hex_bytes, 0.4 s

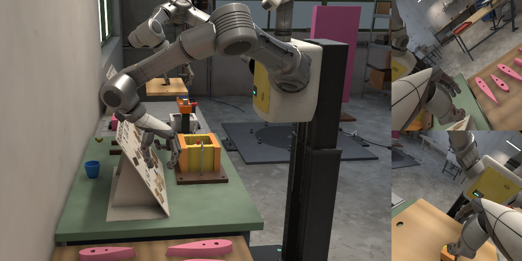R -70 324 1584, -3 100 7, 99 2 14, 52, tips 13 17 134, 25 84 135, 7 85 135, -11 85 131. L -94 444 1052, 0 100 0, -99 0 -15, 36, tips 14 -25 134, 25 -77 136, 7 -77 135, -11 -44 71. Base. Camera 1448, 0 31 95, 100 -1 0

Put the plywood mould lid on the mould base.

51BB8E830800800800A497F37FE8028008008008008008008008008008057FF801800800800A4B800800800800800800800800800800800800800800800
